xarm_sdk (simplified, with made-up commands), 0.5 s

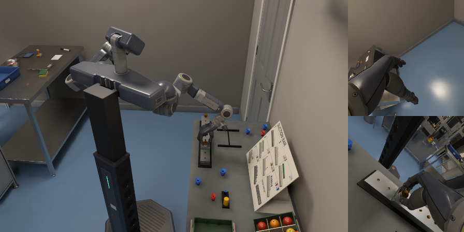R 352 -302 934, 0 0 -100, -61 79 0, 17, tips 16 30 124, 24 61 126, 7 63 125, -10 42 57, -22 41 51. L 425 450 1184, 0 -1 -100, -82 -57 0, 96, tips 15 12 123, 21 -106 124, 4 -106 125, -13 -107 122, -28 -104 102. Base. Camera -813 -926 2023, 67 49 -56, 58 -81 -2
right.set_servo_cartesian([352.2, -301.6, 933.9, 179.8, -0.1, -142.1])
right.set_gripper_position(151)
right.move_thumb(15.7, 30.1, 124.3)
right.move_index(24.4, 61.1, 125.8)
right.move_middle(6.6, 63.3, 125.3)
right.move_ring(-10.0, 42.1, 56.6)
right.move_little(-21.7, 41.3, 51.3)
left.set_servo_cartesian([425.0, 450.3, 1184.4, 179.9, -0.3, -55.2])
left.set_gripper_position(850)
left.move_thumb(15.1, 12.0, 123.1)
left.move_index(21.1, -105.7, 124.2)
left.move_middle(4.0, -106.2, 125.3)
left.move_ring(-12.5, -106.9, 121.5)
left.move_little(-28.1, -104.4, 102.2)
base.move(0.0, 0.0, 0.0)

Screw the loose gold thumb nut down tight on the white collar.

right.set_servo_cartesian([353.1, -301.8, 933.6, 180.0, 0.2, -141.7])
right.set_gripper_position(191)
right.move_thumb(15.8, 26.8, 124.3)
right.move_index(24.7, 63.8, 125.8)
right.move_middle(6.9, 65.9, 125.5)
right.move_ring(-10.0, 42.6, 57.1)
right.move_little(-21.0, 40.5, 52.0)
left.set_servo_cartesian([425.6, 451.0, 1183.9, 179.9, -0.2, -55.2])
base.move(0.1, 0.0, 0.0)
